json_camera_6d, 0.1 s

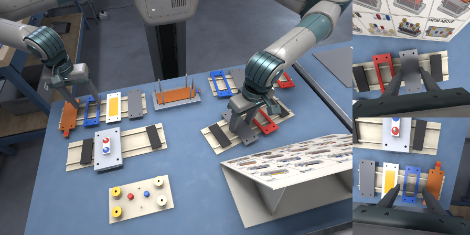R -345 -56 720, 5 57 82, -98 17 -5, 76. L 231 27 671, 6 57 82, -90 39 -21, 57. Base. Camera 603, -5 -57 -82
{"right": {"position": [-0.345, -0.056, 0.720], "rotation": [0.169, 0.807, -0.566, -0.984, 0.170, -0.052], "gripper": 0.076}, "left": {"position": [0.231, 0.027, 0.671], "rotation": [0.440, 0.725, -0.530, -0.896, 0.392, -0.207], "gripper": 0.057}, "base": [0.000, 0.000, 0.000]}

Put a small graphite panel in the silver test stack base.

{"right": {"position": [-0.345, -0.056, 0.720], "rotation": [0.169, 0.807, -0.566, -0.984, 0.170, -0.052], "gripper": 0.076}, "left": {"position": [0.229, 0.022, 0.664], "rotation": [0.439, 0.725, -0.530, -0.897, 0.391, -0.208], "gripper": 0.047}, "base": [0.000, 0.000, 0.000]}
